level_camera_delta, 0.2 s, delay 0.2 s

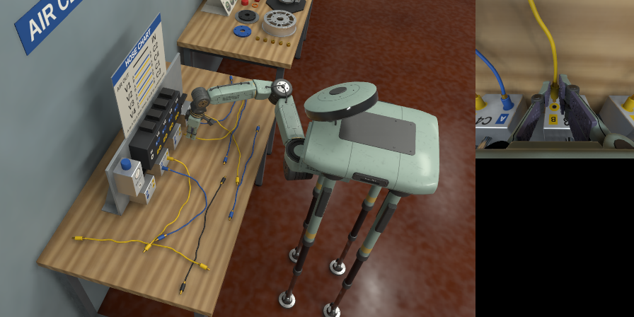R -151 1473 1382, -19 98 6, -26 0 -97, 15. Base. Camera 1528, 3 76 64, 100 -4 0

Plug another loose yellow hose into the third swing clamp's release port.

R484500504500500501485 B500500500
